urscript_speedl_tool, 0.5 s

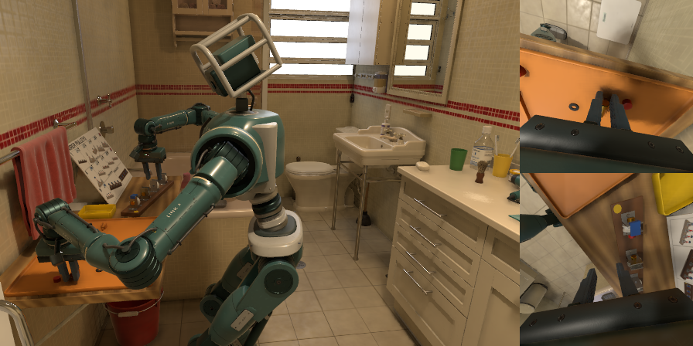R -413 448 1356, 3 98 20, -99 0 13, 36. L -502 566 846, -3 98 21, -99 0 -15, 15. Base. Camera 590, 0 30 95, 100 -2 0

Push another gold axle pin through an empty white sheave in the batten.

speedl(in_tool([0.000, 0.000, 0.000, 0.00, 0.00, 0.00]), a=5) # right
rq_move(172) # right
speedl(in_tool([-0.056, 0.005, -0.114, -0.02, 0.00, -0.10]), a=5) # left
rq_move(234) # left
set_base([0.000, 0.000, 0.000])
